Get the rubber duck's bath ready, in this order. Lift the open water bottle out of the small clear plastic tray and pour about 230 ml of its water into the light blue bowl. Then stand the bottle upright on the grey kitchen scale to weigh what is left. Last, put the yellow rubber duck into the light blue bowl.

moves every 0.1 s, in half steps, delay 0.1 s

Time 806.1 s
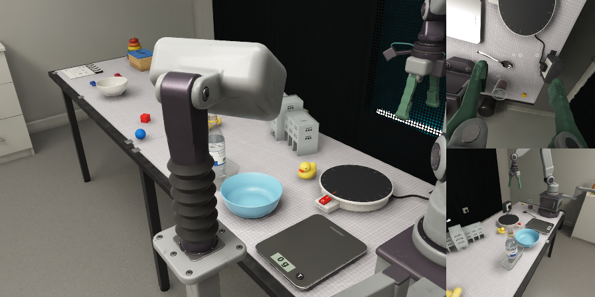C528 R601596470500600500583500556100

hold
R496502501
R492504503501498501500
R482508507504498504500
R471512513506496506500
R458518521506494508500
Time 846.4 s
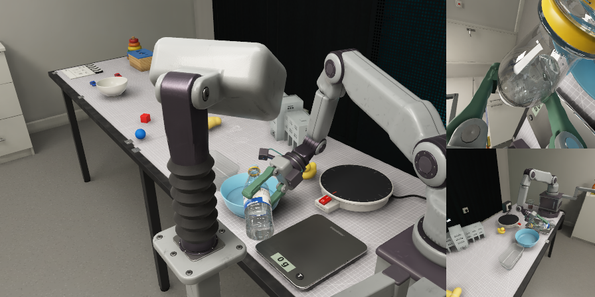C528 R504644451427542446535591523061

R501492504518500501500
R500492506514500500500
R500494506511498500500
R500496503508500500500
R500496500506500500500
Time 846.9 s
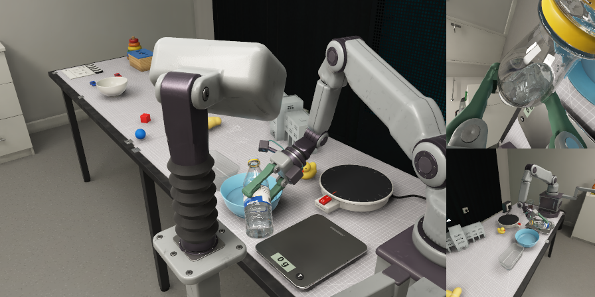C528 R504642452428550453535586538061

hold
hold
hold
hold
R501498501
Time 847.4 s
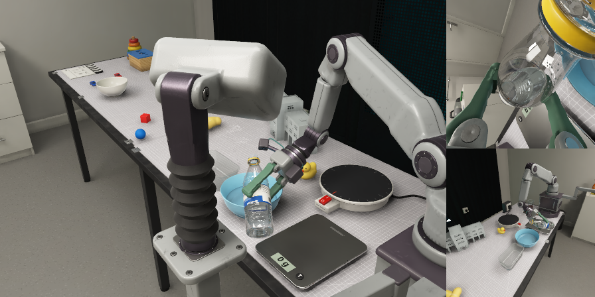C528 R504642452428552455535584541061

R503496500501500504500
R504494499504498507500
R507492498507496507500
R508492497509494508500
R511492497510492513500
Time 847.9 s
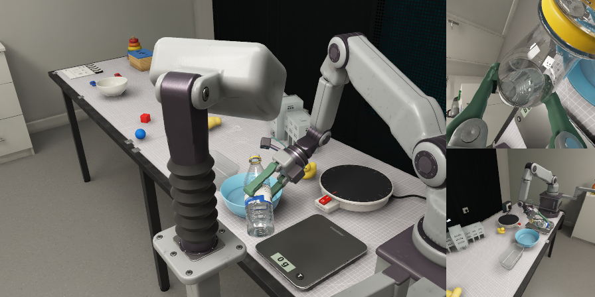C528 R506640452426550455530584545061

R514492494514490517500
R517490494516490518500
R517488494517488519500
R518488493517486519500
R520488491517484519500
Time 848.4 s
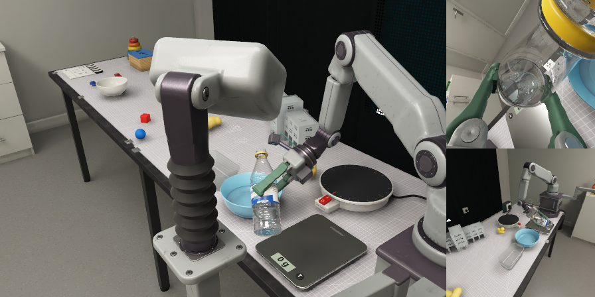C528 R510638450423545455512580559061

R520488494517484519500
R520488494519484518500
R521490493519484518500
R518490493519482518500
R518492493519482518500
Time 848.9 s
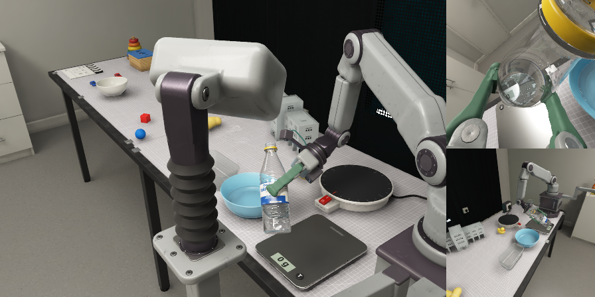C528 R515635449422539451488568572061

R520494494519482515500
R521496493519480515500
R521496493520480514500
R521498493520480514500
R520500491519480512500
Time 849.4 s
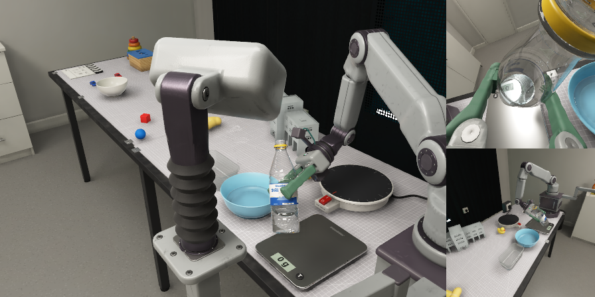C528 R520634447426538445468552579061

R518500493519478512500
R520500494520478511500
R521500493520478511500
R521500493519478510500
R521500493519478510500
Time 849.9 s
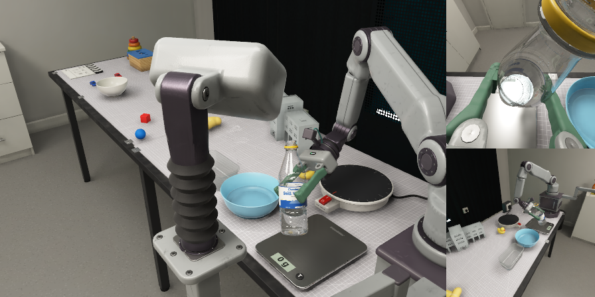C528 R526634444434542437445530578061

R520502494520476508500
R520502494519476507500
R520504494520478505500
R520508494518480504500
R520510494516480504500
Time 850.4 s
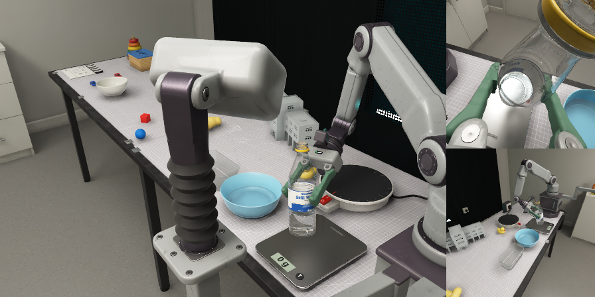C528 R531635443444549433429514569061

R517510494516480504500
R514510497514484503500
R513510496513486501500
R511510497510488501500
R510508498508490500500
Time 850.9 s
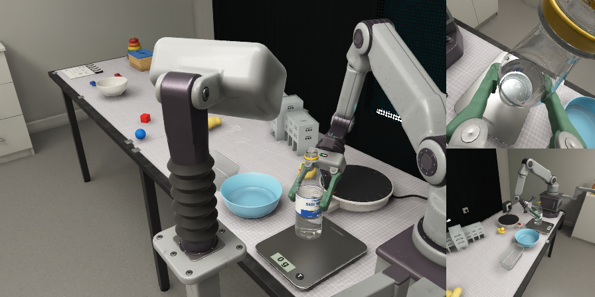C528 R535638442453557432419503558061

R507508498507492498500
R506508497506492500500
R504510499
R503508500503498500500
R500508500
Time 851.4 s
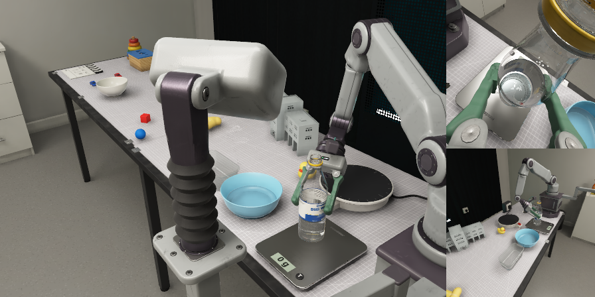C528 R537640441458561432414499552061

R500506500
R500506500
R500504500
R500504500
hold
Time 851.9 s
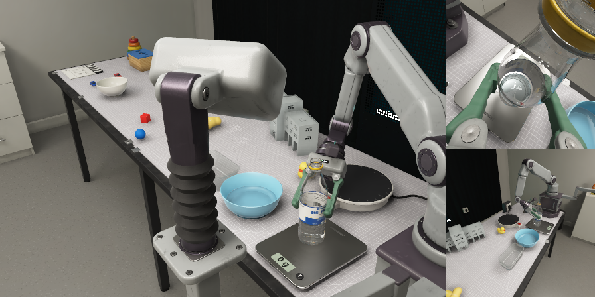C528 R537642441459561433414499551061

R500502500
R500502500
hold
R501502501
hold
